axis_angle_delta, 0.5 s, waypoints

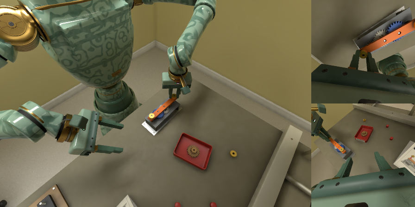R 483 -223 176, 51 58 -64, 75 -66 1, 66. L 467 80 90, 0 2 -100, -72 -69 -1, 21. Base. Camera 676 -265 588, -39 42 -82, 73 68 0

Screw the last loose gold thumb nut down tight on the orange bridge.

right position: 0.1 -0.1 -0.1; rotation: 0.64 0.77 0.02 0.1
left position: 0.5 -0.4 -0.1; rotation: 0.00 0.00 -1.00 65.8; gripper: 1.6
base: 0.0 0.0 0.0
